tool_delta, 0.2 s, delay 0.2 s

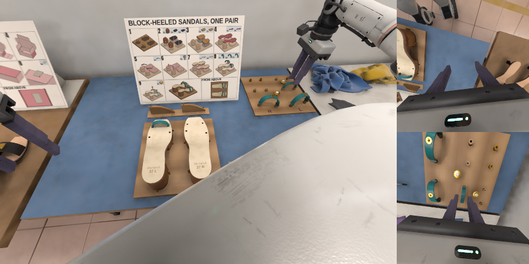R 411 405 563, 0 100 -1, -8 1 100, 28. L -374 313 152, 0 100 0, -89 0 -46, 76. Head -31 55. Camera 471, 0 82 58, 100 0 0

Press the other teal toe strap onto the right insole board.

R500500503499500500500 L500500500 E501500
